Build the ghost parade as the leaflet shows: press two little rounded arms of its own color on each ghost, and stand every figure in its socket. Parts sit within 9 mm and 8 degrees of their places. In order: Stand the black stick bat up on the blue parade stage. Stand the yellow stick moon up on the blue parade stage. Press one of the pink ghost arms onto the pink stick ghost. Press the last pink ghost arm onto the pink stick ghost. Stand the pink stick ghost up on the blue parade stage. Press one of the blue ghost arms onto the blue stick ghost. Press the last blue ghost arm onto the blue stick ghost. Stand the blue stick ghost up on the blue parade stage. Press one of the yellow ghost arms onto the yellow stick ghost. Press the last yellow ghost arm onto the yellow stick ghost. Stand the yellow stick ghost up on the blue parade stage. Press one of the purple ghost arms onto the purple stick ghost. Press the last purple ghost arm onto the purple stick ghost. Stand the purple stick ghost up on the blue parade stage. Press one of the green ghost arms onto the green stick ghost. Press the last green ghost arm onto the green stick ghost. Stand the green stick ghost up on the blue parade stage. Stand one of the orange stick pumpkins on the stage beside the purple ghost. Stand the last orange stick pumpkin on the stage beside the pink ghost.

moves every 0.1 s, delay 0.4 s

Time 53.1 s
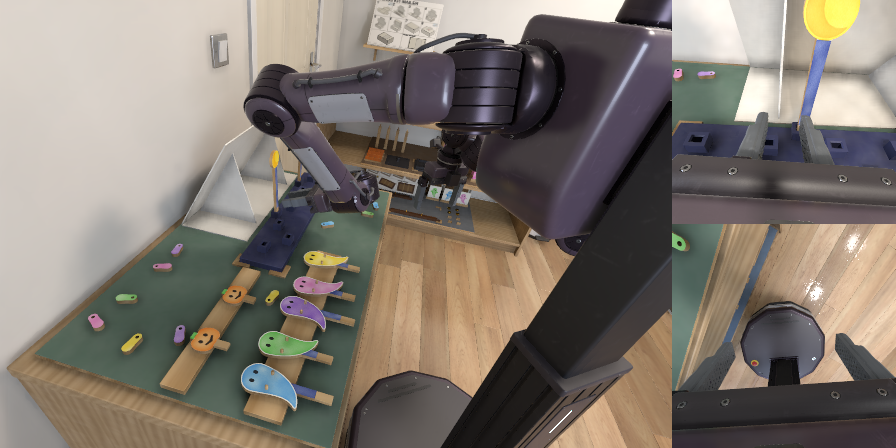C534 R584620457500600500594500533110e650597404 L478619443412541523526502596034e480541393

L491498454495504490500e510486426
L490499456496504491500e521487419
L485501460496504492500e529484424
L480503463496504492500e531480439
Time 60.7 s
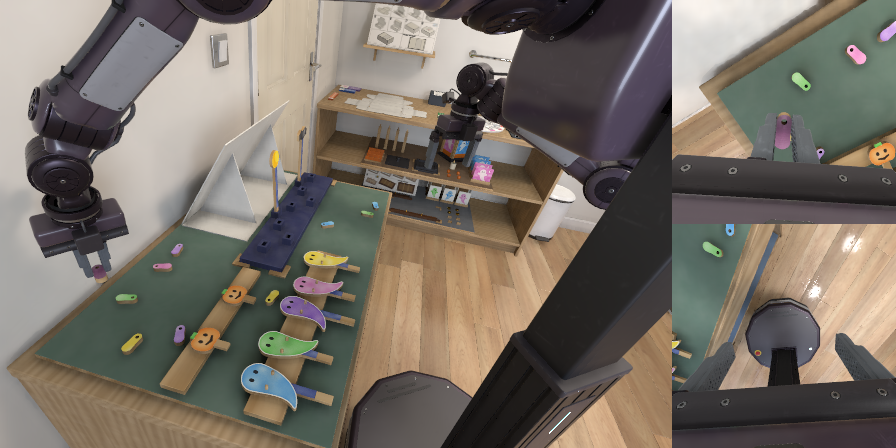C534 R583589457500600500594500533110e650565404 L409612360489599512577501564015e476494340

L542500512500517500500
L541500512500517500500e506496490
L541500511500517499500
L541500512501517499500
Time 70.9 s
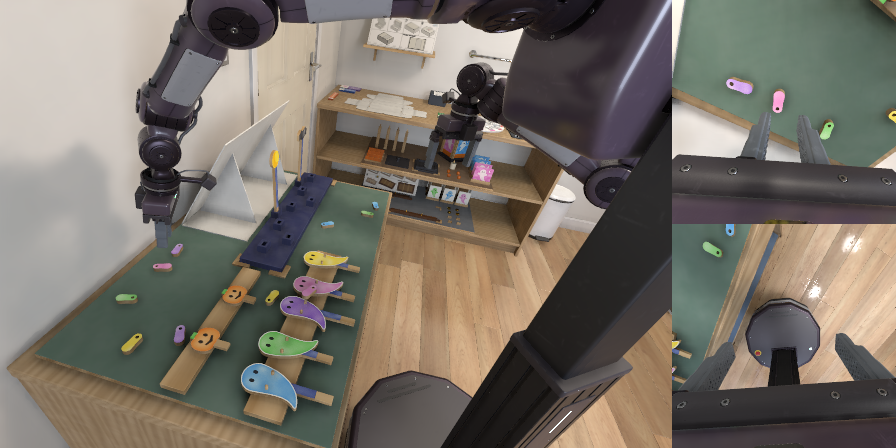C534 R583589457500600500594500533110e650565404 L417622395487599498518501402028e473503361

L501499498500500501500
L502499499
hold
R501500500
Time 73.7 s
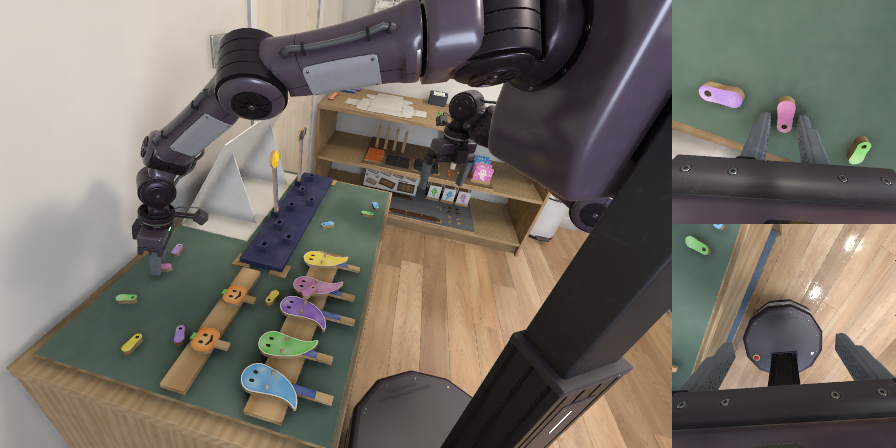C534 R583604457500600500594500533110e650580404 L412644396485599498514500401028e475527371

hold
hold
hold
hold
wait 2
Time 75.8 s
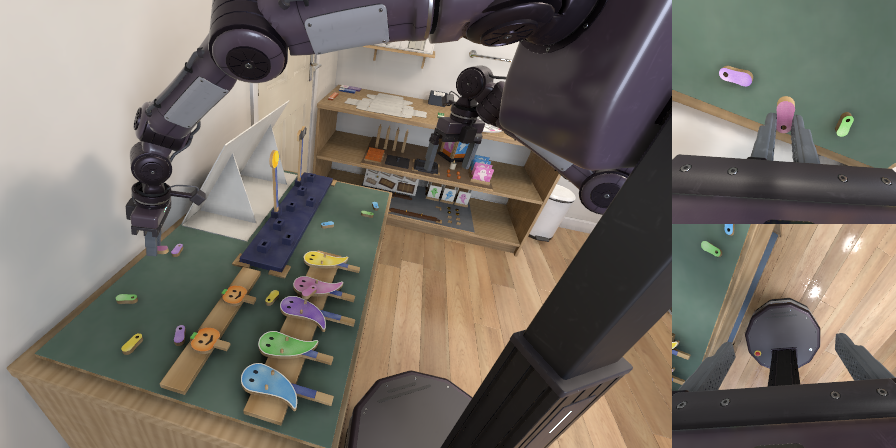C534 R583589457500600500594500533110e650567405 L412630396485599498514500401015e475513371

L502498499
L504497499
L507496499500498500500
L513496499500494500500
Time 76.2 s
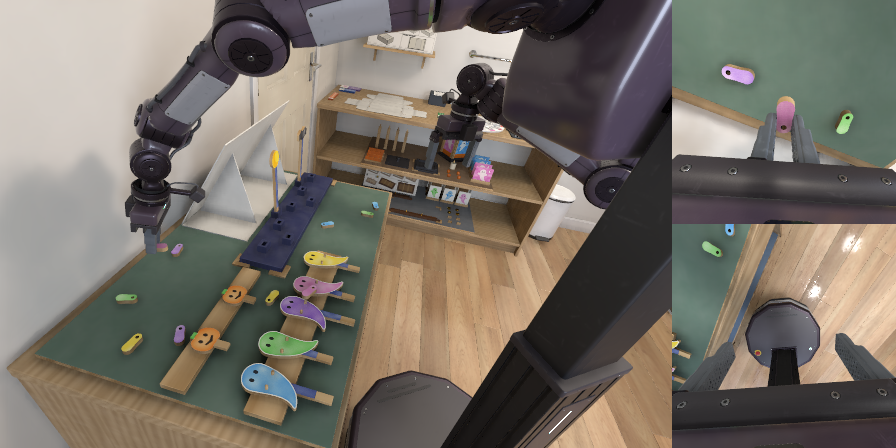C534 R583589457500600500594500533110e650565404 L411629397485599498514500401015e476512372

L521497498500490500500
L529497498500486500500
L534497499500484500500
L536498500500483500500
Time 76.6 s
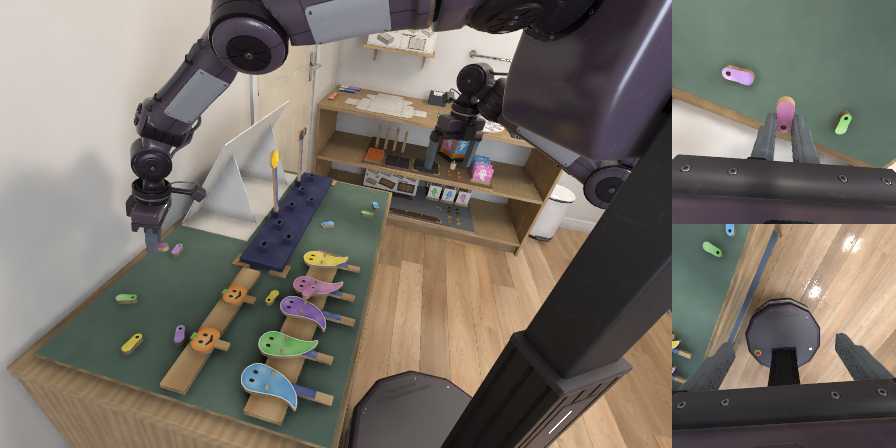C534 R583589457500600500594500533110e650565404 L412629396485599498515500401015e475511371

L537499499500483500500
L537499498500483500500
L536498498500482500500
L535499499500482500500
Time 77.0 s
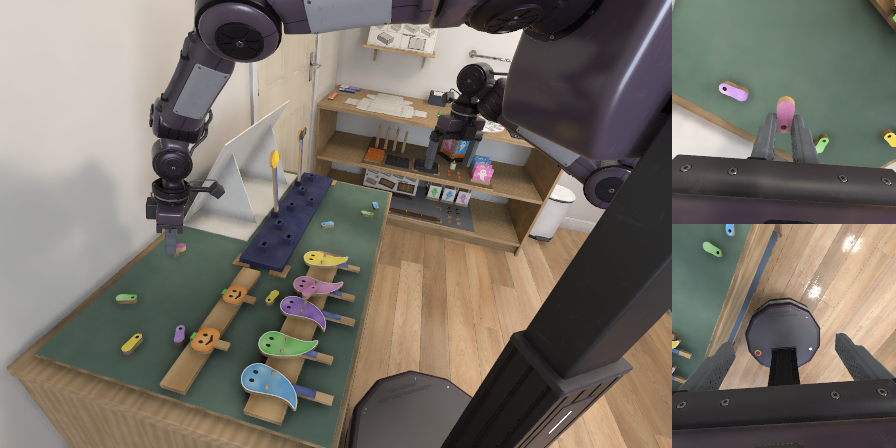C534 R583589457500600500594500533110e650565404 L423628396485599495534500406015e474506363

L535499498500483499500
L535500497500483499500
L535500499500482500500
L536501499500483500500
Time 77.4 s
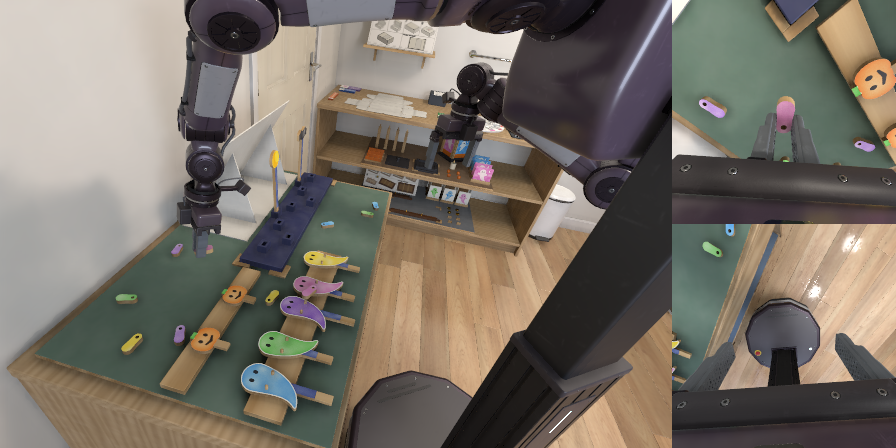C534 R583589457500600500594500533110e650565404 L439628395487599491558500419015e473504357

L535500500500483500500
L535500500500482500500
L536501500500482500500
L536502499500483500500
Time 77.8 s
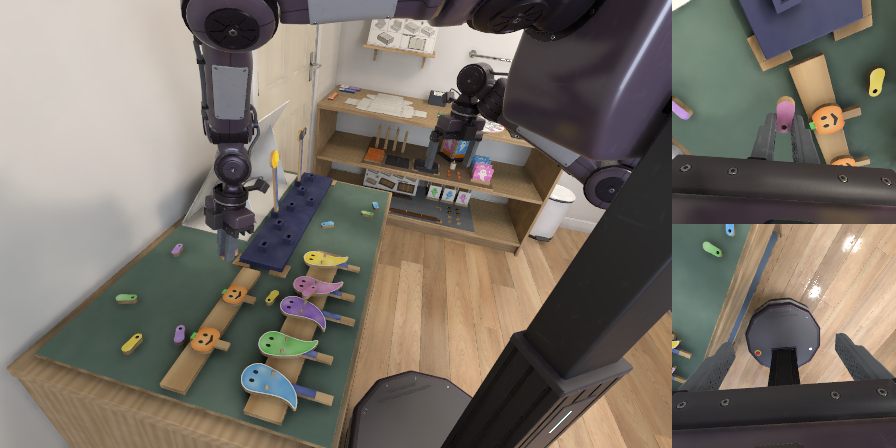C534 R583589457500600500594500533110e650565404 L454628394490599488578500437015e473503355

L536502498500483500500
L536502498500483500500e500502505
L536503498500483499500
L536504499500482499500
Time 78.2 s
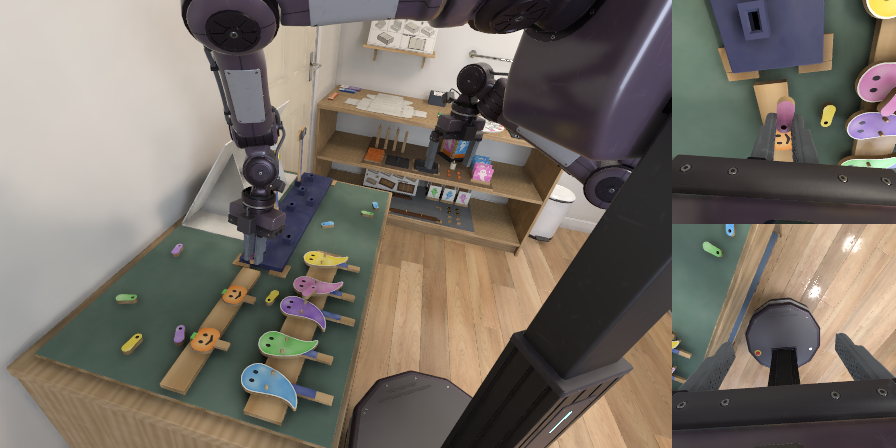C534 R583589457500600500594500533110e650565404 L469629393493599486592500460015e474504354

L536506500500482500500
L535507501500484500500
L532507500500486500500
L525507499500489500500
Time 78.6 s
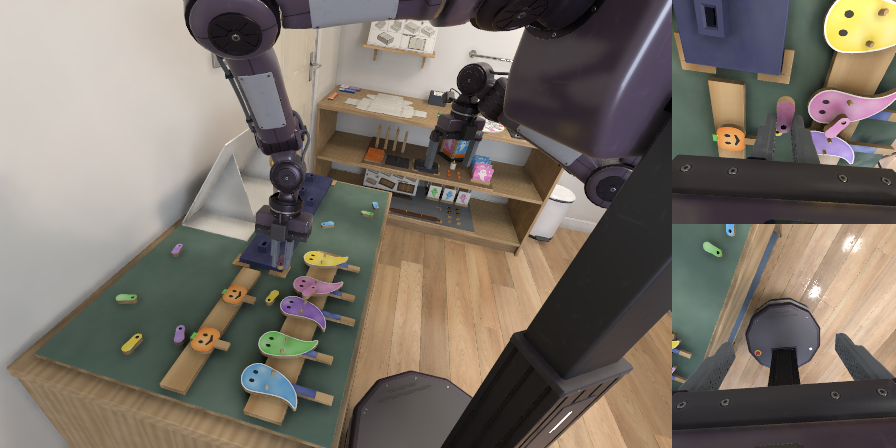C534 R583588457500600500594500533110e650564404 L485630392498599485599500485015e474505355

L516508499500493500500
L509506499501496500500
L503502499
L501499499500500500500
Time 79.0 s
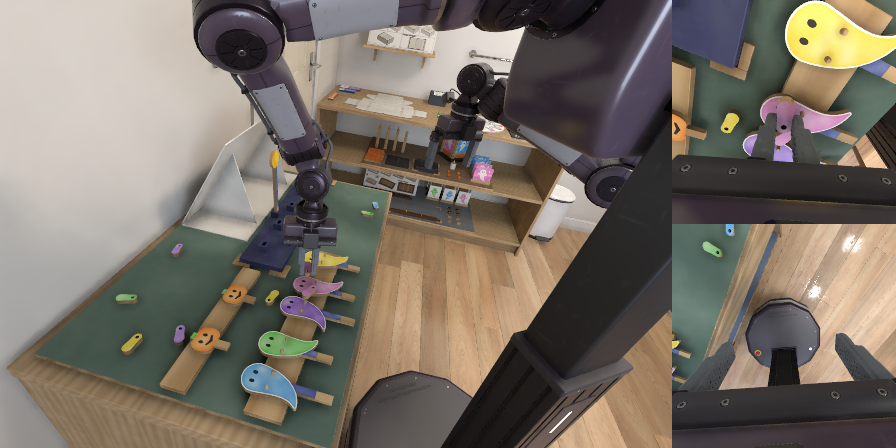C534 R583589457500600500594500533110e650565404 L499634392502599484599500510015e475509358

L501499500
hold
hold
L500501501
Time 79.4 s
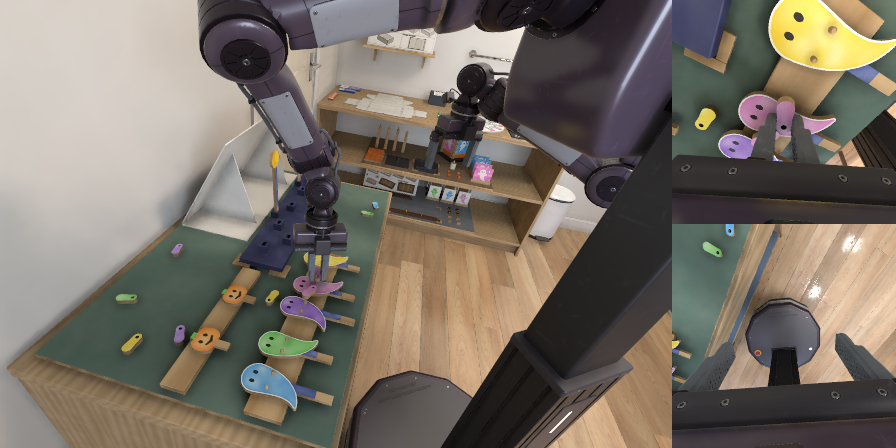C534 R583589457500600500594500533110e650565404 L504636391503599485598500518015e475512359

hold
L501501500
hold
L501501500
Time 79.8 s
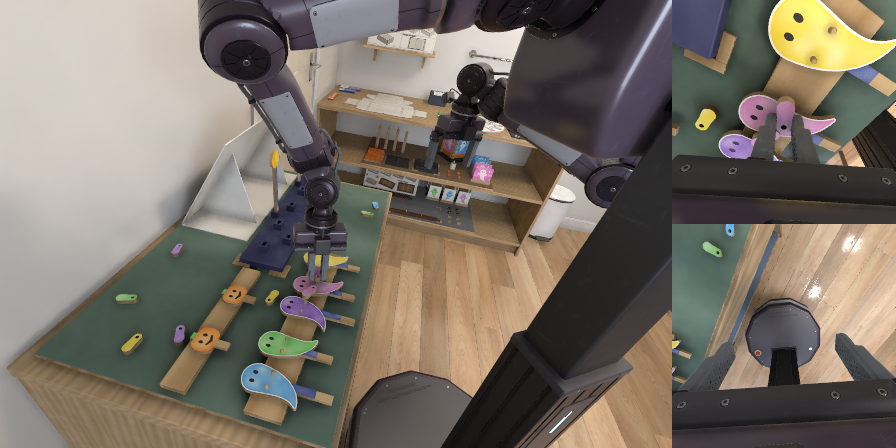C534 R583589457500600500594500533110e650565404 L504636391503599485598500517015e475512359

L501501500500499501500
hold
L501501499
hold
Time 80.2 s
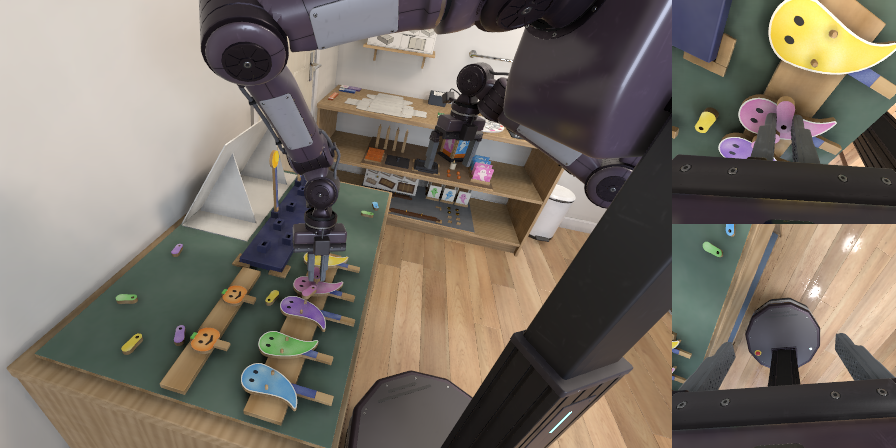C534 R583589457500600500594500533110e650565404 L503637392503599485598500517015e475512360

L500502499
L500502499
L501502499
L501502500
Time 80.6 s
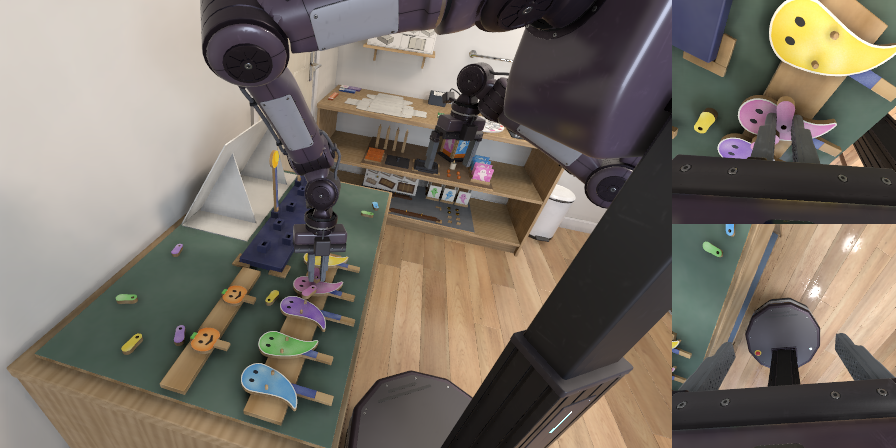C534 R583589457500600500594500533110e650565404 L503638392502599485598500518015e476513360

hold
L501501500
hold
L501502499
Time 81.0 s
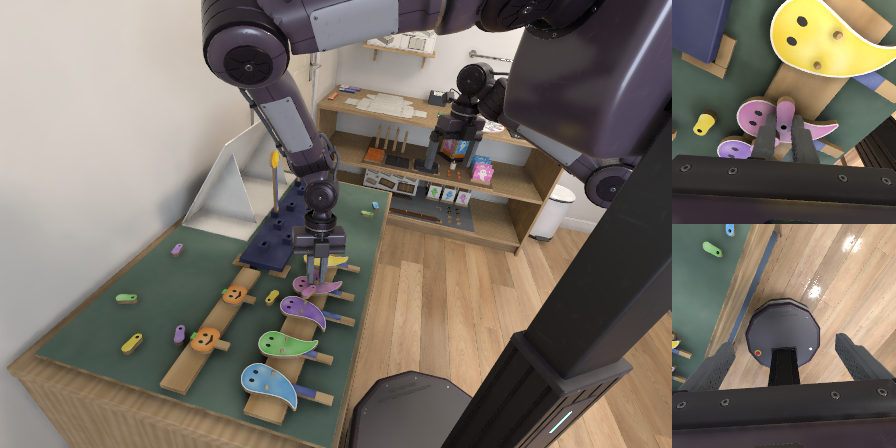C534 R583589457500600500594500533110e650565404 L503639392502599485598500518015e476513360

L501503499
L501499499
hold
hold
hold
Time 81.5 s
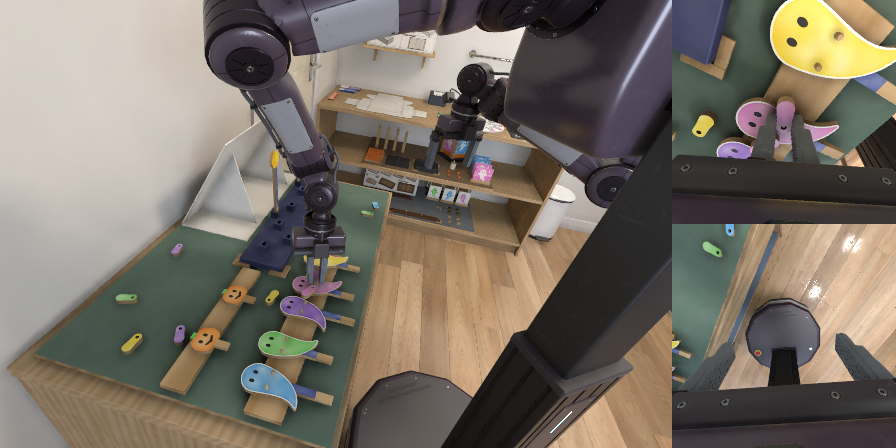C534 R583589457500600500594500533110e650564404 L503639392503599484598500518015e476514361

hold
hold
L502499500500500500514
L501499500500500500510
